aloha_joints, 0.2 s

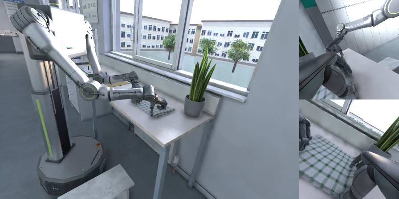R joints 38 4 61 43 -65 -42, 758 -73 879, 2 22 -98, 67 72 17, 58, tips 18 4 148, 18 108 149, 8 52 89, -12 48 78, -25 46 71. L joints 12 1 94 53 -77 -44, 565 58 876, -3 -43 -90, -58 74 -34, 30, tips 18 -32 148, 25 -79 149, 5 -79 149, -15 -80 145, -32 -83 130. Torso joints 867. Camera 738 -1000 1380, -4 91 -41, 99 8 9
[0.217, 0.011, 1.635, 0.928, -1.345, -0.773, 0.26, 0.018, -0.032, 0.148, 0.025, -0.079, 0.149, 0.005, -0.079, 0.149, -0.015, -0.080, 0.145, -0.032, -0.083, 0.130, 0.660, 0.064, 1.058, 0.742, -1.128, -0.740, 0.51, 0.018, 0.004, 0.148, 0.018, 0.108, 0.149, 0.008, 0.052, 0.089, -0.012, 0.048, 0.078, -0.025, 0.046, 0.071, 0.867]

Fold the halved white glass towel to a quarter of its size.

[0.216, 0.012, 1.630, 0.931, -1.342, -0.778, 0.31, 0.016, -0.026, 0.149, 0.025, -0.079, 0.149, 0.005, -0.080, 0.149, -0.015, -0.080, 0.145, -0.032, -0.083, 0.130, 0.664, 0.065, 1.045, 0.748, -1.122, -0.746, 0.51, 0.018, 0.004, 0.148, 0.018, 0.108, 0.149, 0.008, 0.052, 0.089, -0.012, 0.048, 0.078, -0.025, 0.047, 0.071, 0.867]
